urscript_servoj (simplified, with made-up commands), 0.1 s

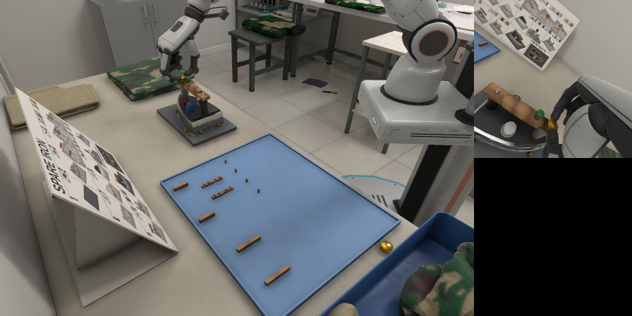R joints 8 42 71 23 56 -85, 801 6 129, 0 0 -100, 76 65 0, 7, tips 21 46 154, 27 85 157, 9 63 98, -14 59 88, -31 58 79. Torso joints 466. Base. Camera 537 955 551, 7 -79 -61, -100 -8 -2
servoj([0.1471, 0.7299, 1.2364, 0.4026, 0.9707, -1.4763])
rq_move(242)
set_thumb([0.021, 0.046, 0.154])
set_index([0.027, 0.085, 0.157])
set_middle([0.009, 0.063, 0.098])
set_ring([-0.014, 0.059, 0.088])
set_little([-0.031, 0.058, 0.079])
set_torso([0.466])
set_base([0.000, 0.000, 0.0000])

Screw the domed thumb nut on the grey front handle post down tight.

servoj([0.1464, 0.7274, 1.2421, 0.4055, 0.9674, -1.4773])
set_thumb([0.024, 0.043, 0.154])
set_index([0.026, 0.087, 0.157])
set_middle([0.009, 0.063, 0.099])
set_ring([-0.014, 0.059, 0.087])
set_little([-0.030, 0.058, 0.080])
set_base([0.000, 0.000, 0.0001])
